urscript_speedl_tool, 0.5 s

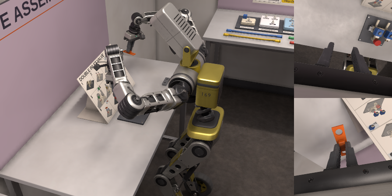R -134 984 1903, -27 96 0, -59 -17 -79, 13. L -160 905 1324, 3 100 0, 34 -1 94, 42. Base. Camera 1190, -1 58 81, 100 2 0

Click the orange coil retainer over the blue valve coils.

speedl(in_tool([0.198, 0.197, -0.026, -0.17, 0.18, -1.34]), a=5) # right
rq_move(255) # right
speedl(in_tool([-0.009, -0.058, -0.063, 0.00, 0.06, 0.00]), a=5) # left
rq_move(158) # left
set_base([0.000, 0.000, 0.000])
